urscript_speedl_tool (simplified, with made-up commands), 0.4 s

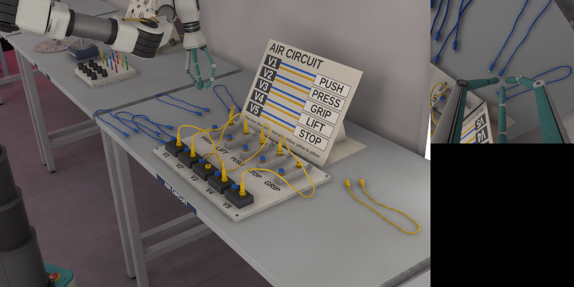R -103 811 1927, 10 99 -10, 70 0 72, 16, tips 0 -15 199, 12 7 199, -12 7 199. Base. Camera 902, -3 48 88, 100 7 0

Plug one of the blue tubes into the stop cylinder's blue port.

speedl(in_tool([0.009, -0.001, 0.119, 0.01, 0.00, 0.04]), a=5)
rq_move(235)
set_thumb([0.000, -0.013, 0.005])
set_index([0.019, 0.010, 0.008])
set_middle([-0.019, 0.012, 0.009])
set_base([0.000, 0.000, 0.000])
